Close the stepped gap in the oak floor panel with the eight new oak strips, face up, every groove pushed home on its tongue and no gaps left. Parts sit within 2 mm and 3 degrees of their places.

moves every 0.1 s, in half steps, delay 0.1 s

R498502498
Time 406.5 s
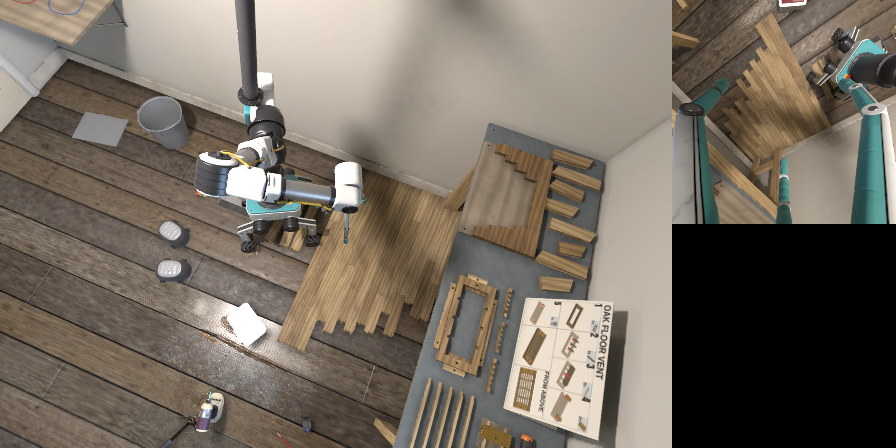C570 R522809371497600502493497600175t500404700i583548700m417548700e437710356

R496502499
hold
Re515492495
hold
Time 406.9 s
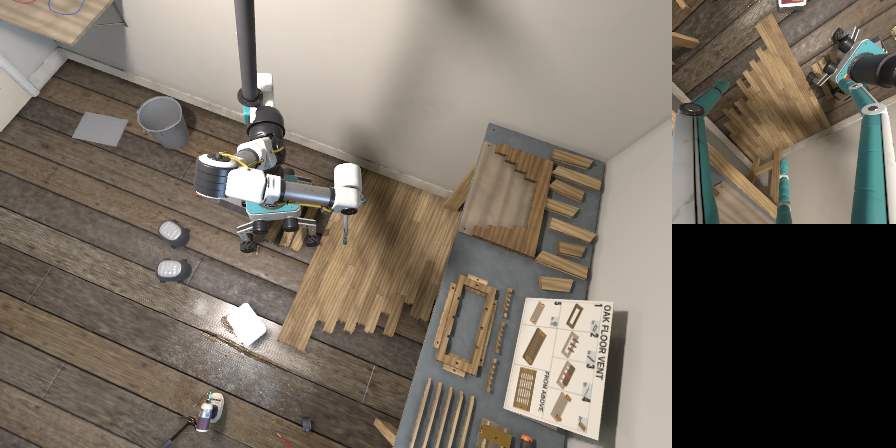C570 R522809371497600503493497600175t500404700i583548700m417548700e436710356

Re520482489
Re522478489
Re524472487
R498504500e526472486
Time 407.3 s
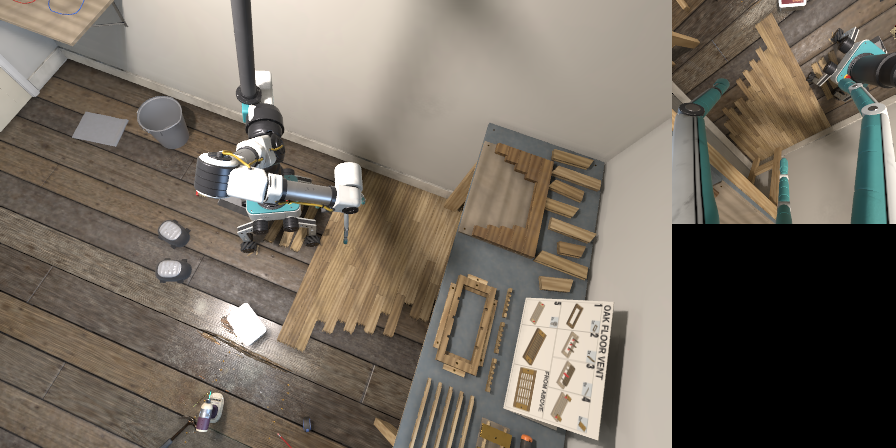C570 R522809371497600502493497600175t500404700i583548700m417548700e437707355

Re526470486
Re528466486
Re529464483
Re531462483
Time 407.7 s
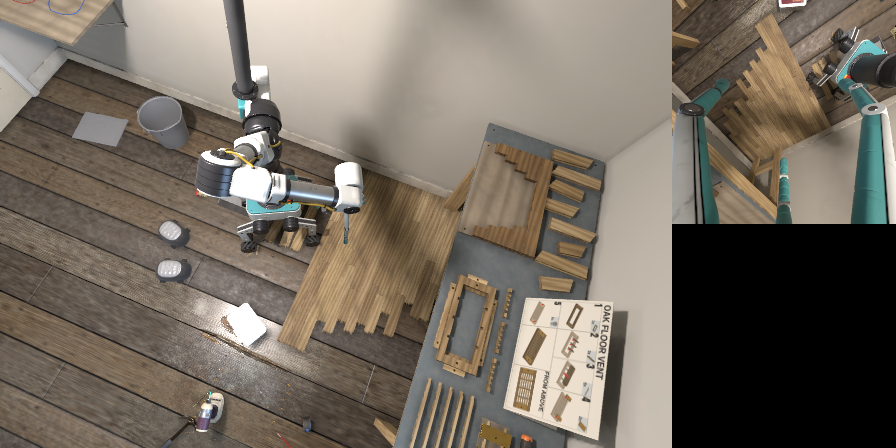C570 R522809371497600502493497600175t500404700i583548700m417548700e440702353

Re533462483
Re533460483
Re535460482
Re535460484
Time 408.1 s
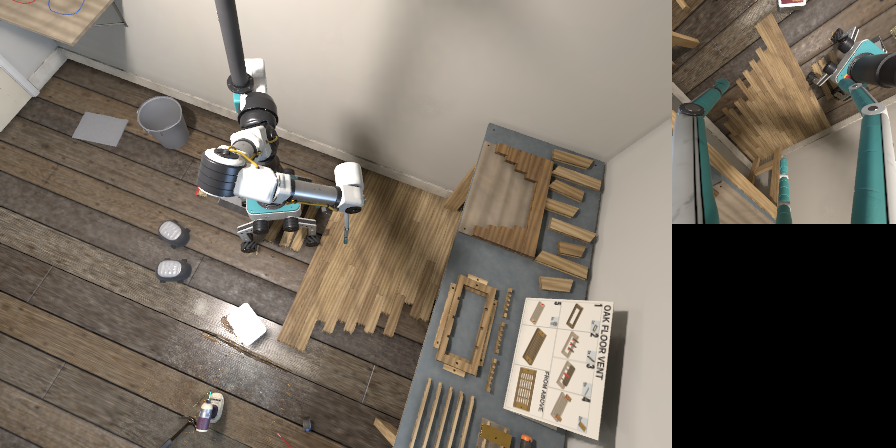C570 R522809371497600502493497600175t500404700i583548700m417548700e444696350

Re535462484
Re536462486
Re538464486
Re538464486
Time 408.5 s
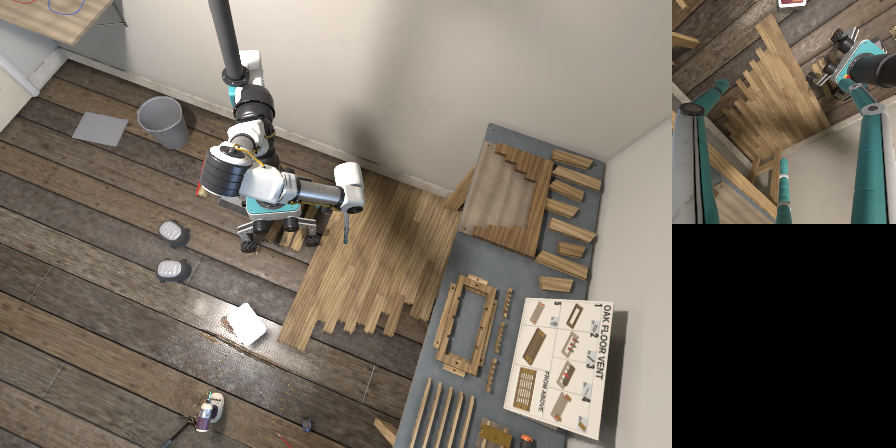C570 R522809371497600502493497600175t500404700i583548700m417548700e448689347

Re538466486
Re538466486
Re540466487
Re540466487
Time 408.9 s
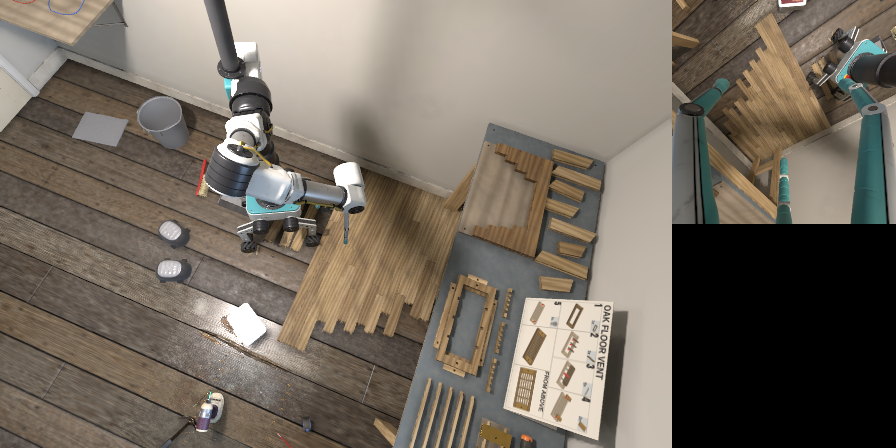C570 R522809371497600502493497600175t500404700i583548700m417548700e453683345

Re540468487
Re541470489
Re539472490
Re539474490
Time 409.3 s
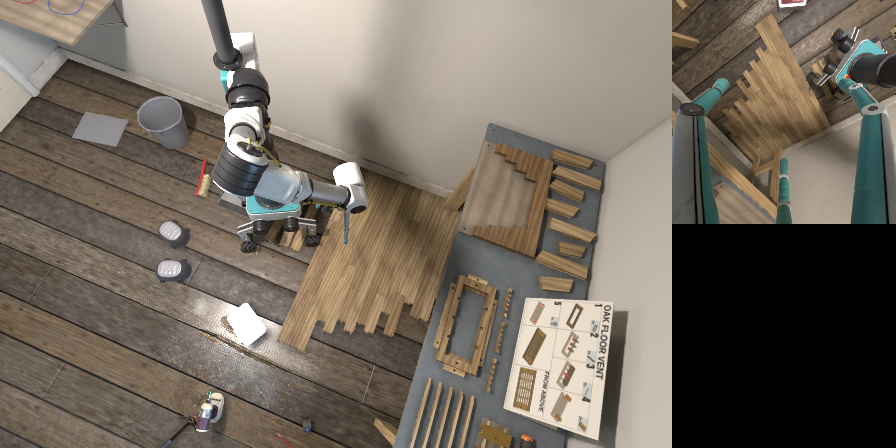C570 R522809371497600502493497600175t500404700i583548700m417548700e459677343

R498500500e539474490
Re539474491
Re537476492
R496500499e533482493
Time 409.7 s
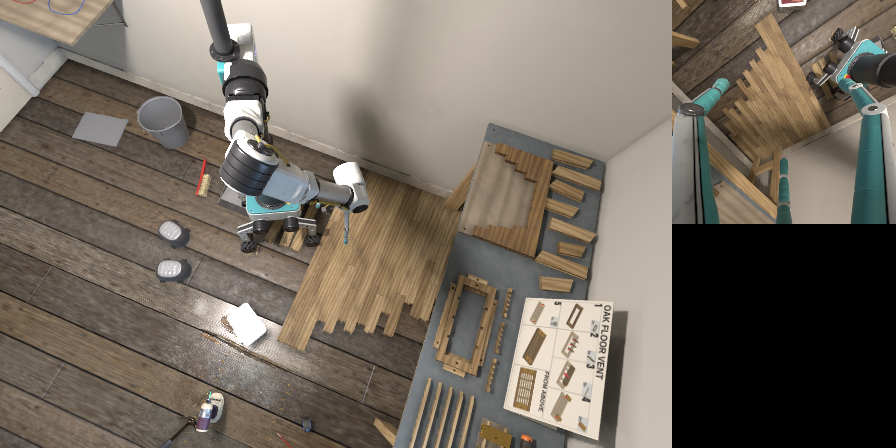C570 R522809371497600502493497600175t500404700i583548700m417548700e465672341

Re527486494
Re521490495
hold
Re514496499
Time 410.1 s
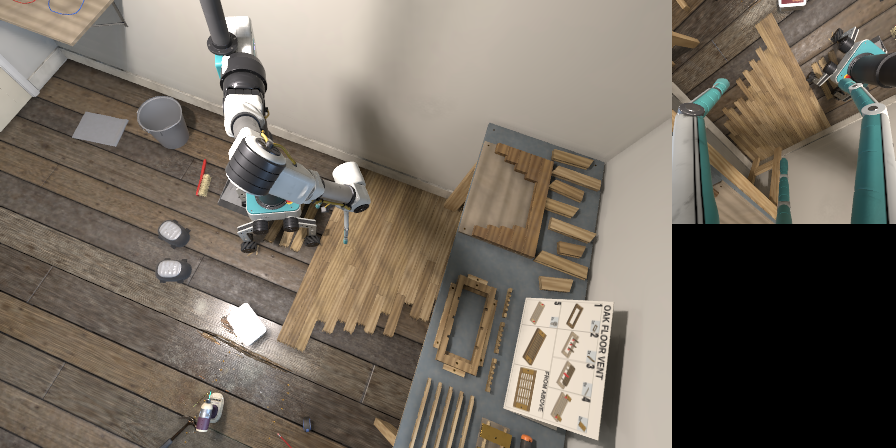C570 R522809371497600502493497600175t500404700i583548700m417548700e469669340

hold
hold
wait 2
R498500498
B503499500
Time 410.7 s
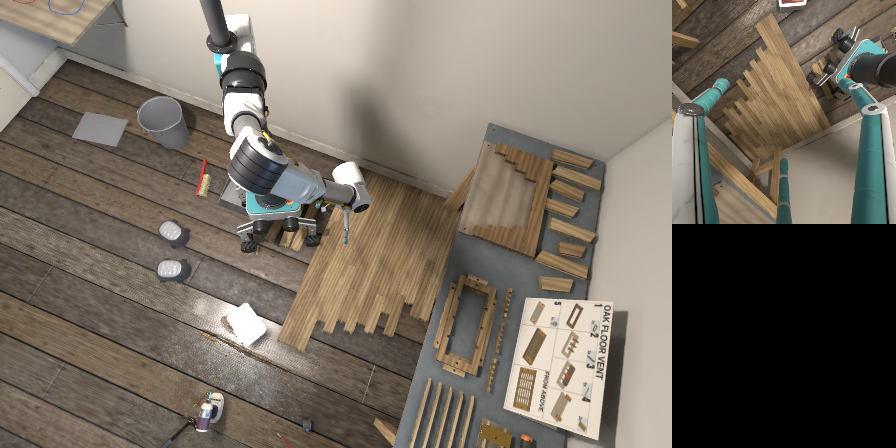C570 R522809371497600502493497600175t500404700i583548700m417548700e470668340

B506499500
B508499500
B508498500
hold
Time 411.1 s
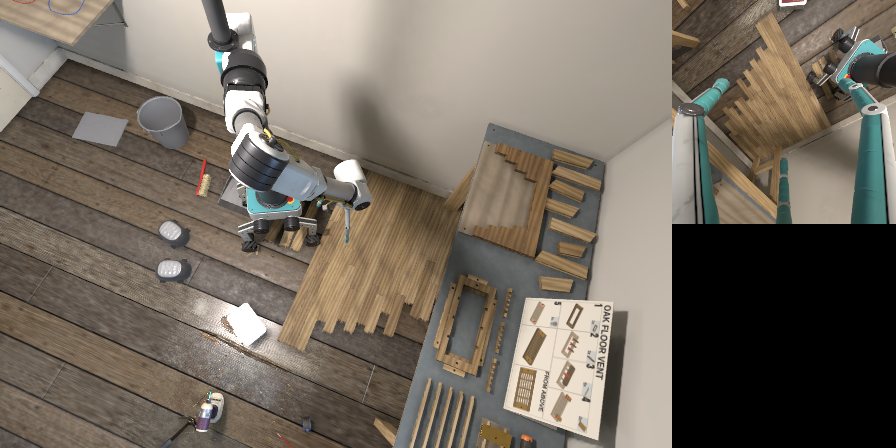C570 R523808373497600502493498600175t500404700i583548700m417548700e471668340

hold
hold
hold
hold
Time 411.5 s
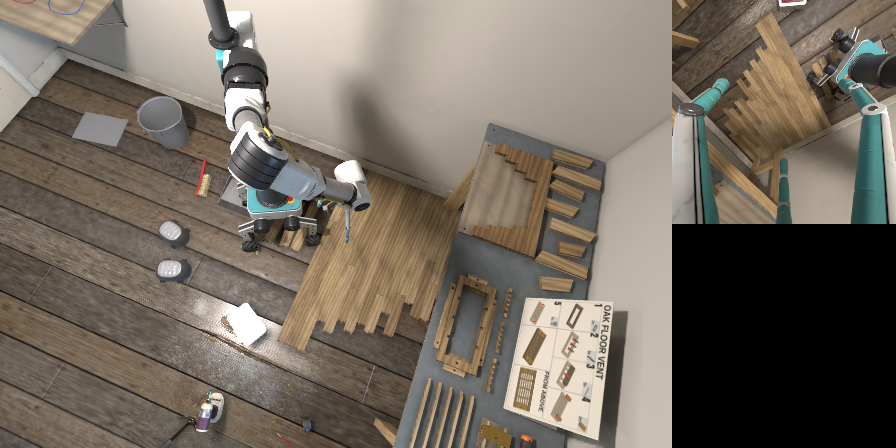C570 R523809372497600502493498600175t500404700i583548700m417548700e471669340

hold
hold
hold
hold
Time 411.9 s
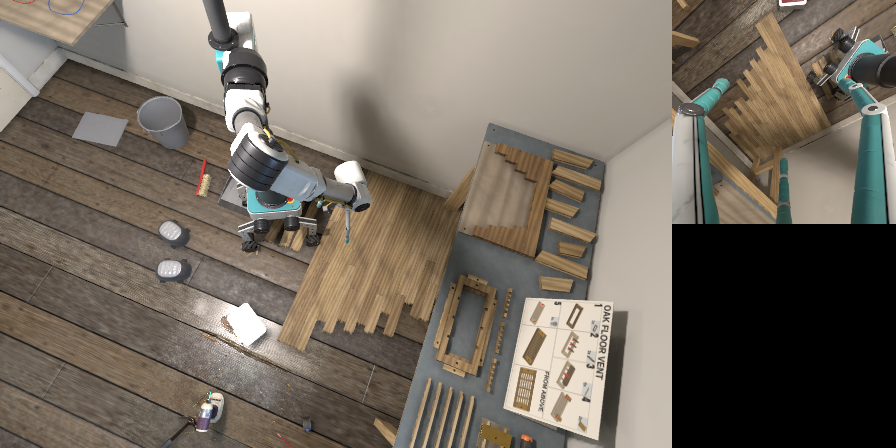C570 R523809372497600502493498600175t500404700i583548700m417548700e470669340

hold
hold
B500500500
hold
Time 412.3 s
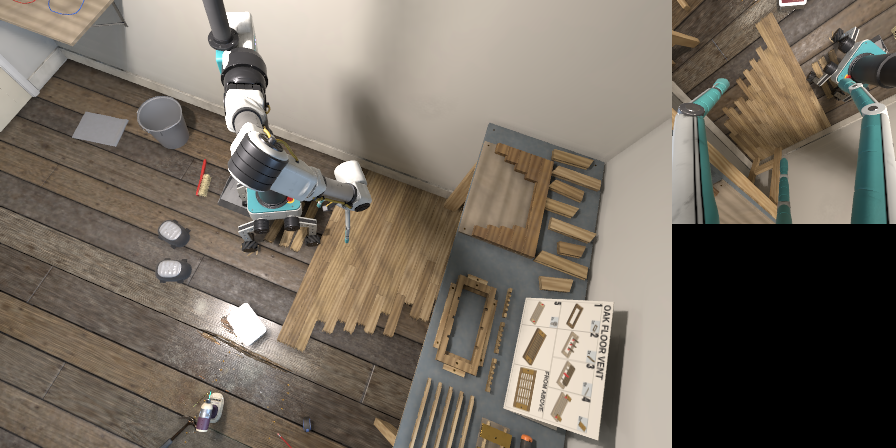C570 R523809372497600502493498600175t500404700i583548700m417548700e471669340

hold
hold
hold
hold
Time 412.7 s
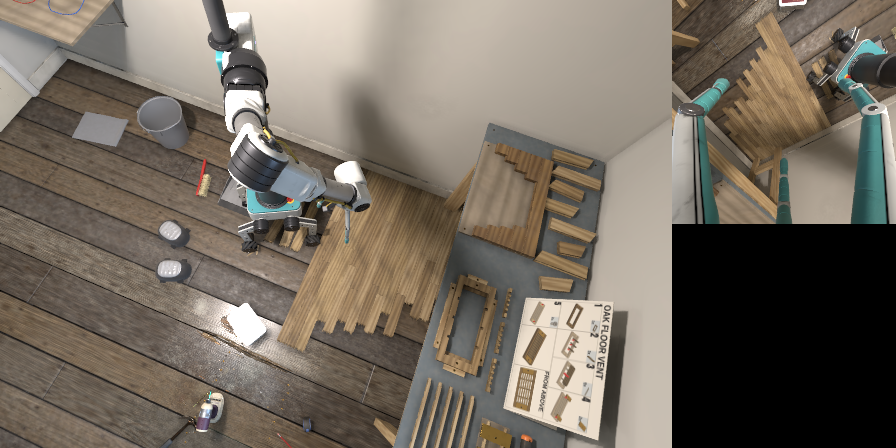C570 R523809372497600502493498600175t500404700i583548700m417548700e470669340

hold
hold
hold
hold
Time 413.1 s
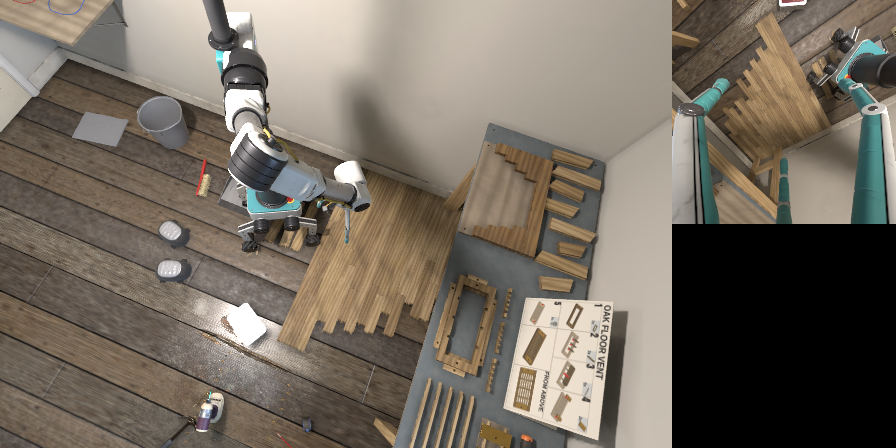C570 R523809372497600502493498600175t500404700i583548700m417548700e470669340

hold
R497502497
hold
hold
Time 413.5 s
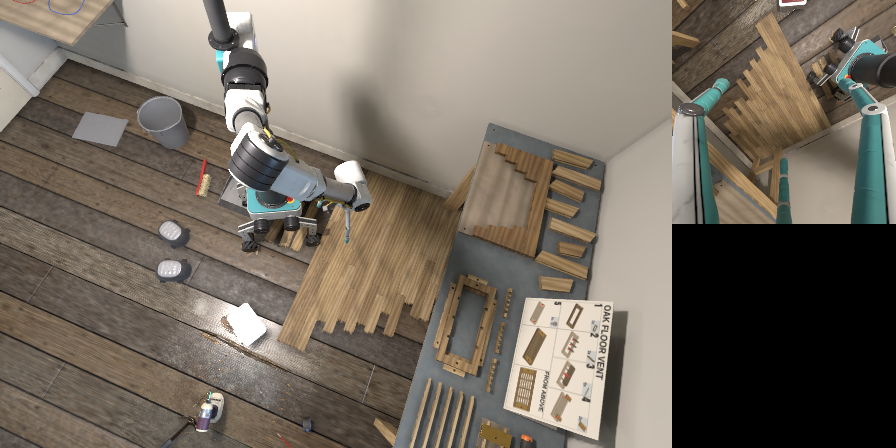C570 R523809372497600502493498600175t500404700i583548700m417548700e470669340

hold
R497502497500486500500
R497500497500470500500
R499500496500448500500
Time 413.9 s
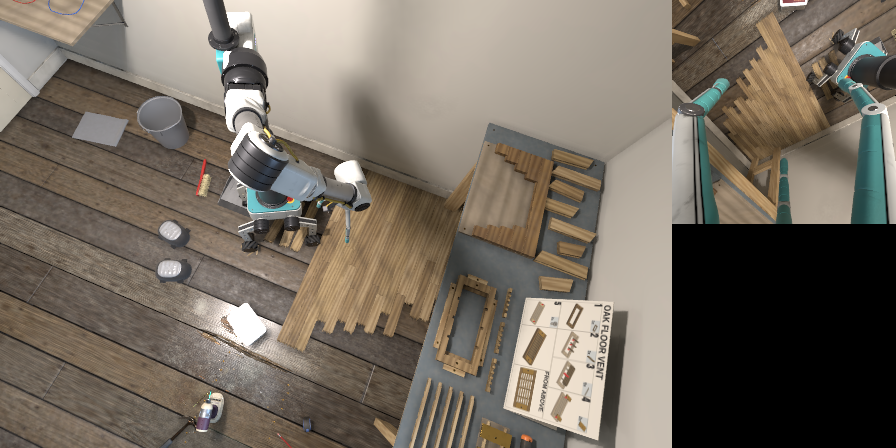C570 R523809372497600502489498599175t500404700i583548700m417548700e470669340

R497500497500432500500
R497502497500412500500
R497502497500398500500
R497502495500386500500
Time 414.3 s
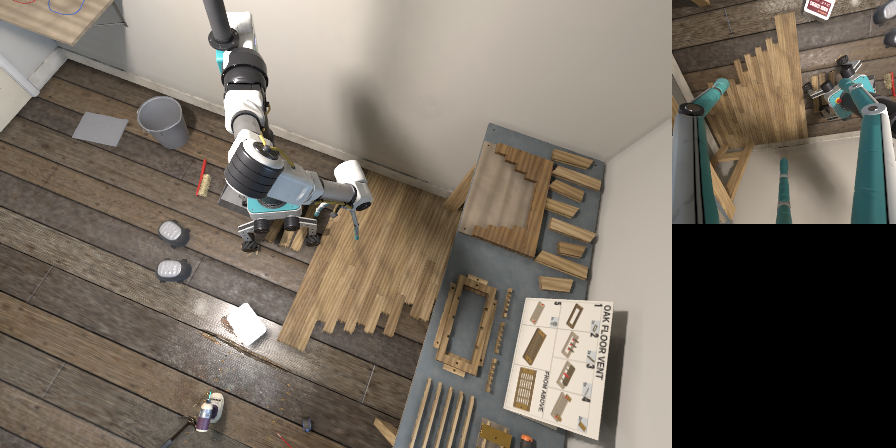C570 R523809371496600501449498586175t500404700i583548700m417548700e468672337

R497500495500382500500
R497502495500382500500
R497502497500386502500
R497502497500396502500
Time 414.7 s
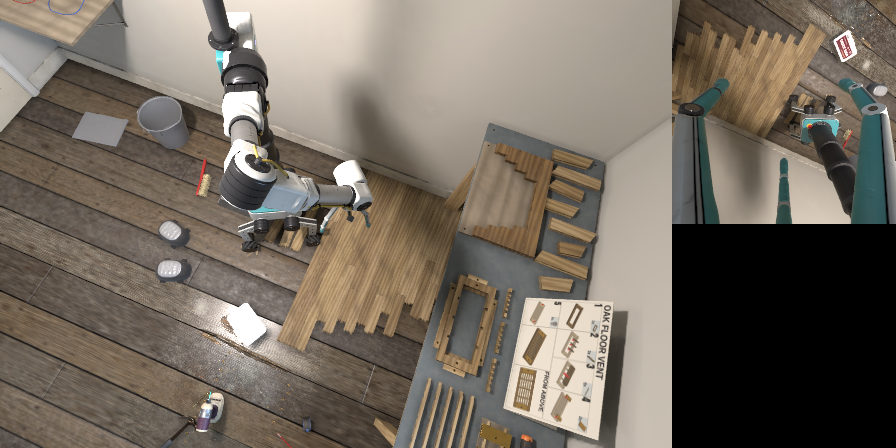C570 R523809370497600498406497534175t500404700i583548700m417548700e464678333

R497502497500408500500
R497502497500426500500
R498504498500446500500
R498502498500468500500
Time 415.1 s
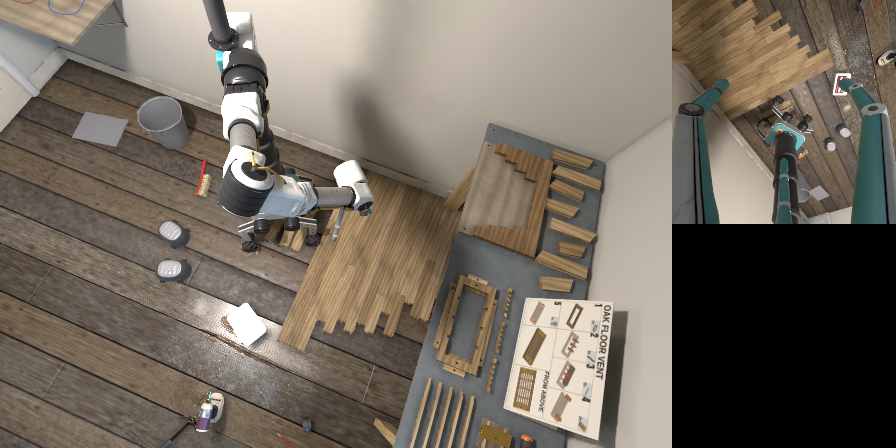C570 R523809369497600497402497482175t500404700i583548700m417548700e462682331

hold
hold
hold
hold
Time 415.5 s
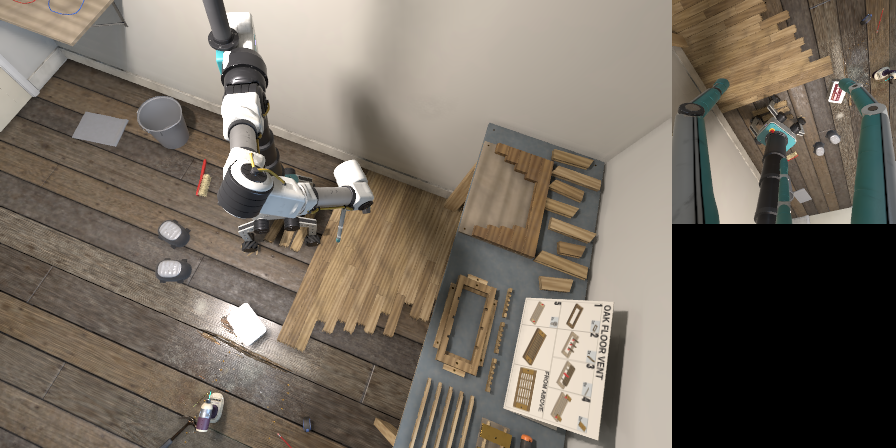C570 R523809369498600496404497473175t500404700i583548700m417548700e462682330

hold
hold
R497502495
R494504493
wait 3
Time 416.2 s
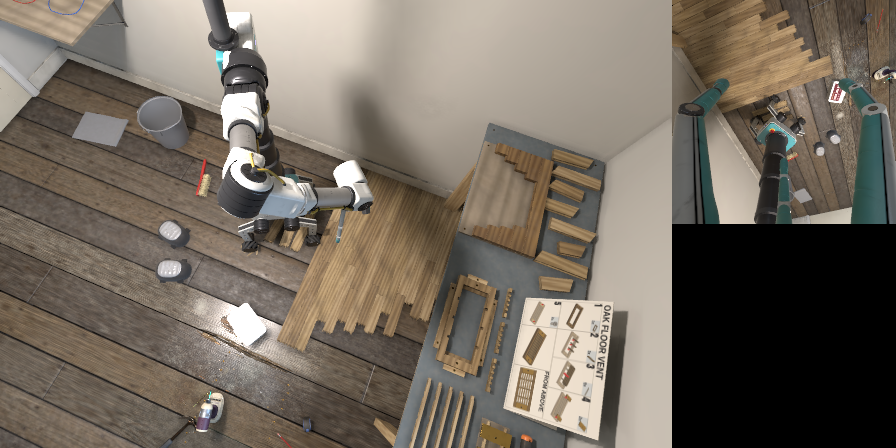C570 R523809369498600496404497473175t500404700i583548700m417548700e462682331

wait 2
B501502500
B503504501
R497502497 B504507501
B505508501
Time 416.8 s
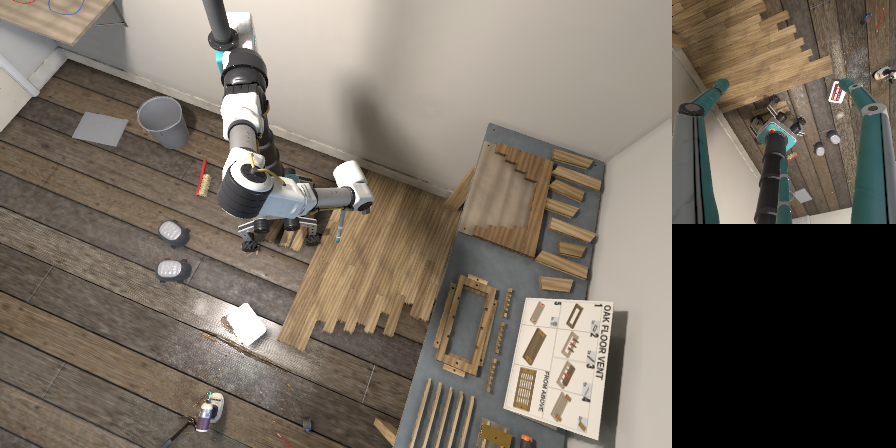C570 R523809369498600496404497473175t500404700i583548700m417548700e463682331

B506509501
B506509501
B505509501
B504507501
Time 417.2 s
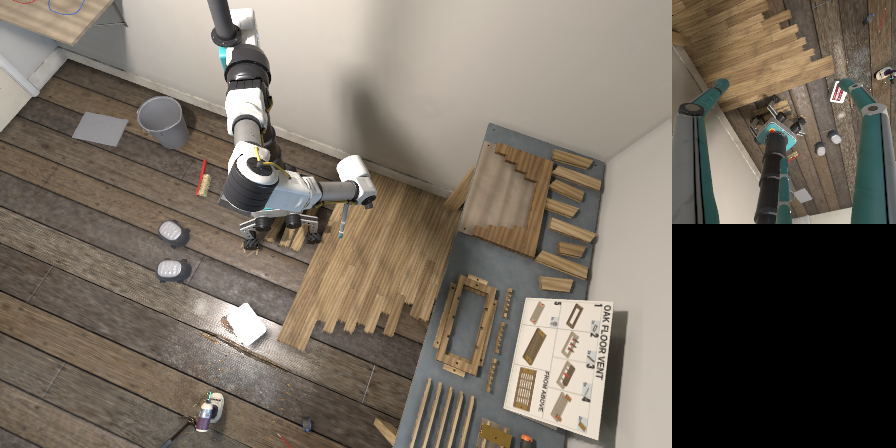C570 R526809374498600496404497472175t500404700i583548700m417548700e465682335

B503505501
hold
hold
hold
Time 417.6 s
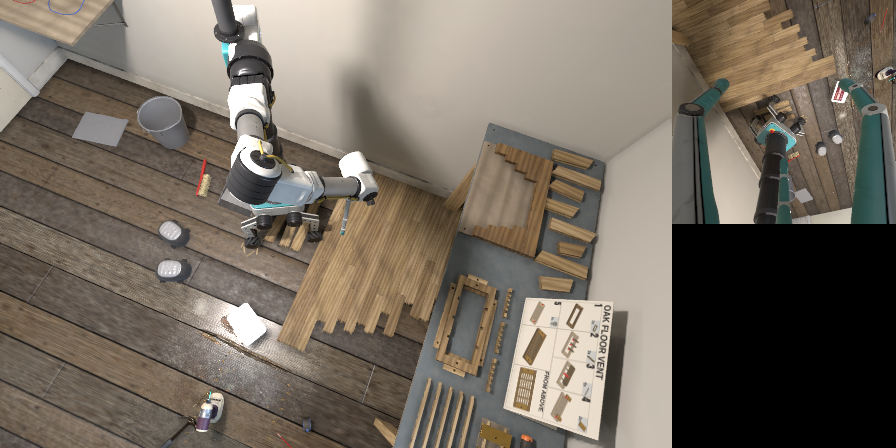C570 R527809376498600496404497472175t500404700i583548700m417548700e466682337

hold
hold
hold
hold
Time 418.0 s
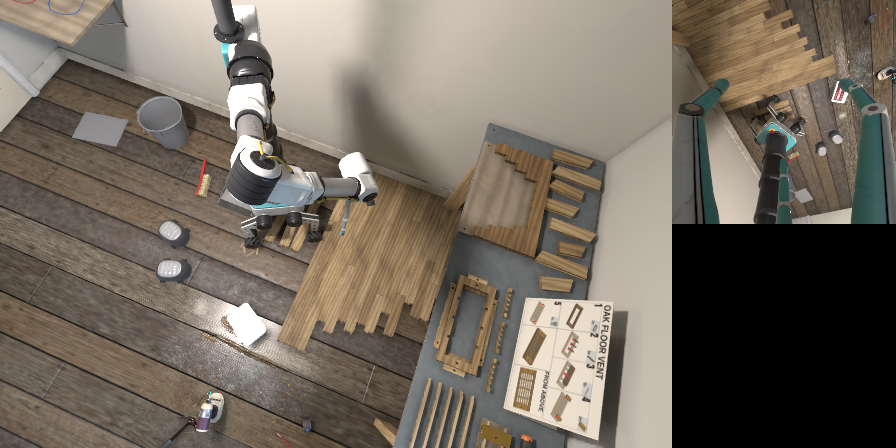C570 R527809376498600496404497472175t500404700i583548700m417548700e466682337

hold
hold
hold
hold
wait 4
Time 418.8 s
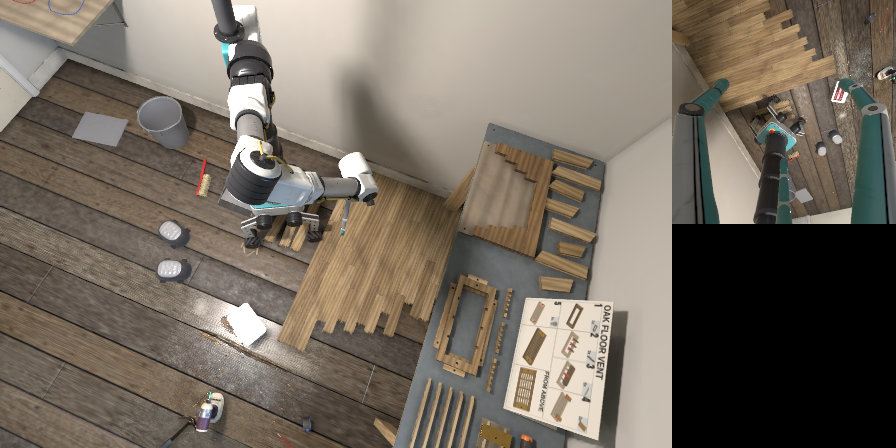C570 R527809376498600496404497472175t500404700i583548700m417548700e466682337

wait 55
B500500498
hold
hold
hold
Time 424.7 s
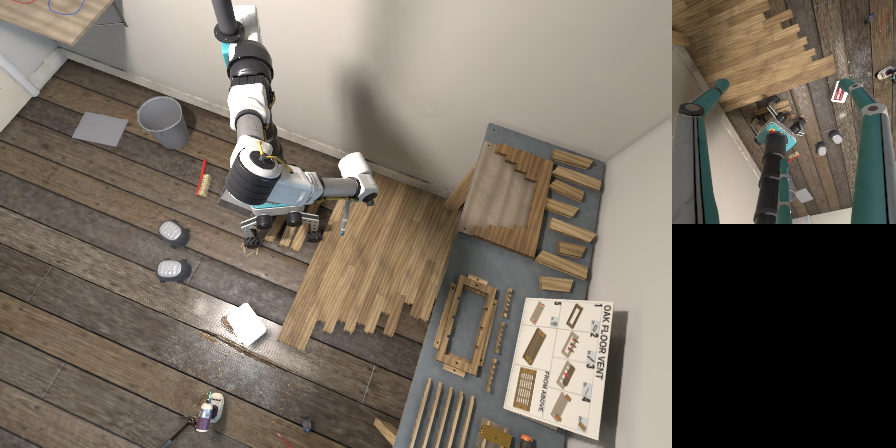C570 R527809376498600496404497472175t500404700i583548700m417548700e465682337

hold
hold
hold
hold
hold
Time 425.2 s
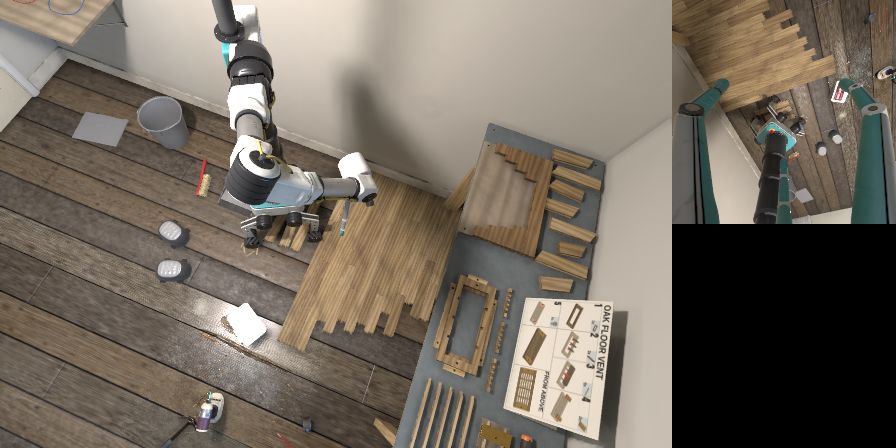C570 R527809375498600496404497472175t500404700i583548700m417548700e465682337

hold
hold
hold
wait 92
B500499497
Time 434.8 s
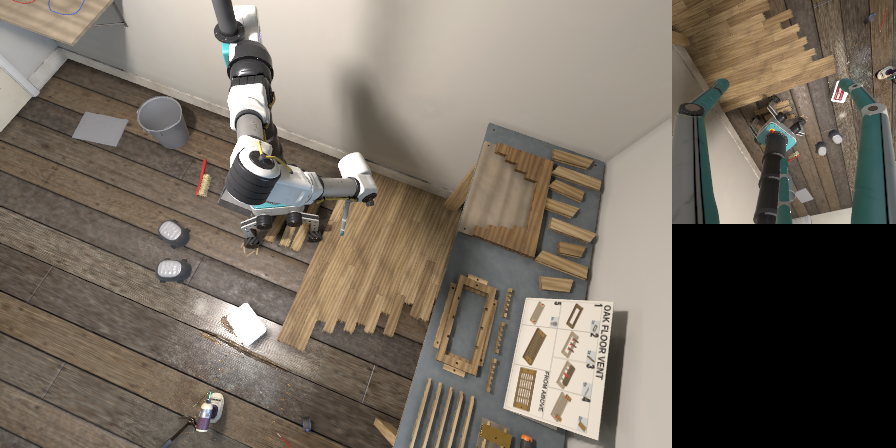C570 R527809376498600496404497472175t500404700i583548700m417548700e465682337

B500497491
B500496487
B500497490
hold
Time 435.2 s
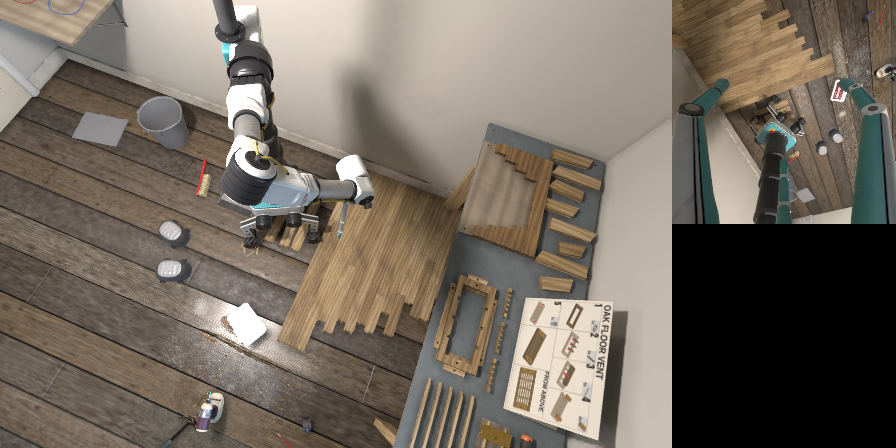C570 R524809373498600496403497475175t500404700i583548700m417548700e462682336

hold
hold
hold
hold
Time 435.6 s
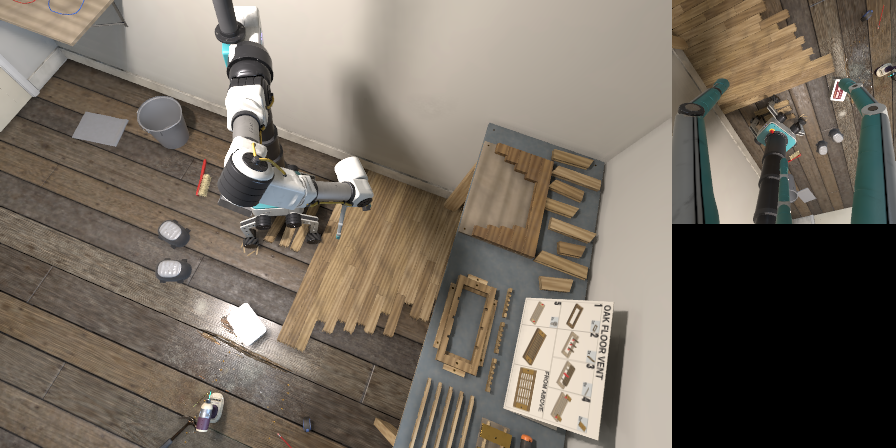C570 R524809372498600496403497475175t500404700i583548700m417548700e461682335

hold
hold
hold
hold
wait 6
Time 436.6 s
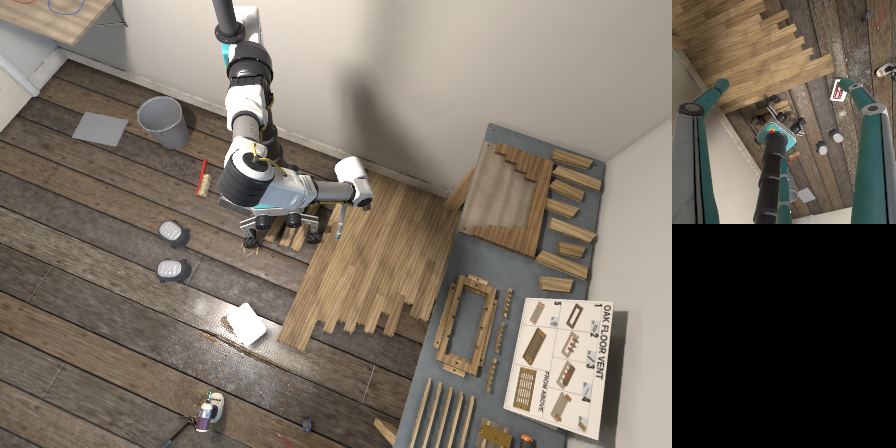C570 R524809372498600496403497475175t500404700i583548700m417548700e461682335

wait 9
R497506497502502500500
R498512498504504499500e510524492
R498518500506506501500e509536486
R498524502508506500500e506544482
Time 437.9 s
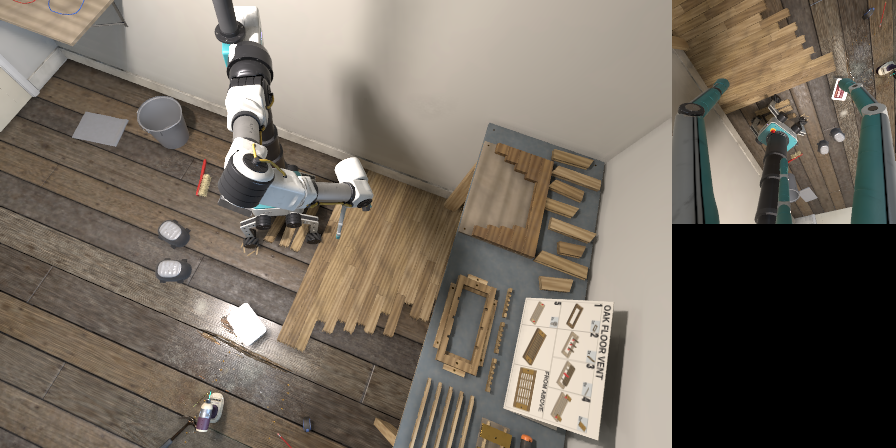C570 R524810373498600497403497476175t500404700i583548700m417548700e461683335

R497528507510508500500e508554482
R498534511511508502500e507564478
R500540518513510501500e509576477
R501546522515510503500e511586477
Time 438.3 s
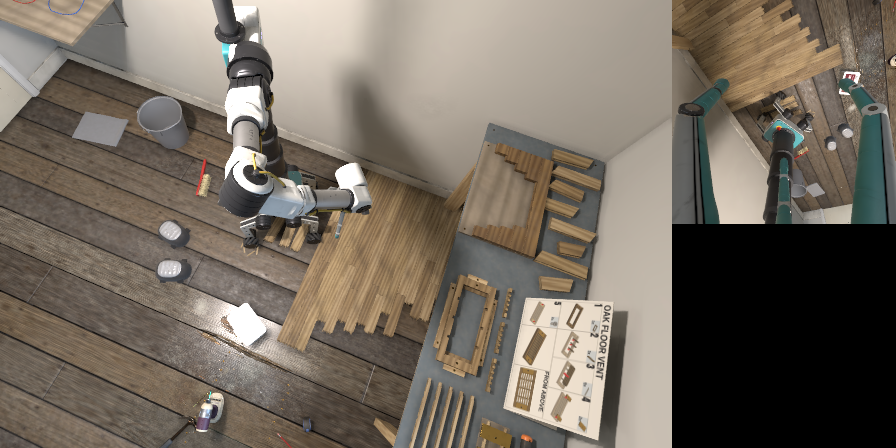C570 R524815375497600503402498481175t500404700i583548700m417548700e460689332

R502552530517510502500e511596477
R504556538519510502500e514608481
R504560548519510504500e512618481
R507564558519510504500e520628487
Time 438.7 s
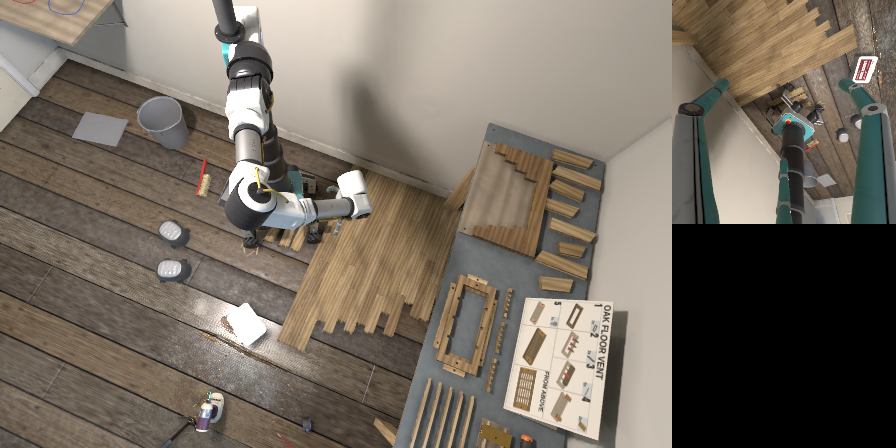C570 R525823382496599513401498487175t500404700i583548700m417548700e461701329

R507566570522508506500
R510568582522506507500
R510570594523504509500
R511568608523502509500e550648522
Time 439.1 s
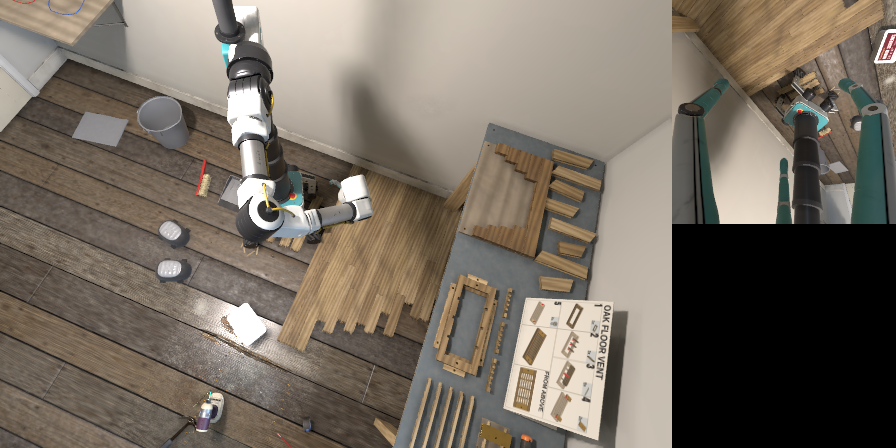C570 R527834396493596526400495491175t500404700i583548700m417548700e464720327

R510566621523498509500e563640533
R511560635522496507500e574636547
R511556645521492510500e580634558
R509550656519490510500e589628571
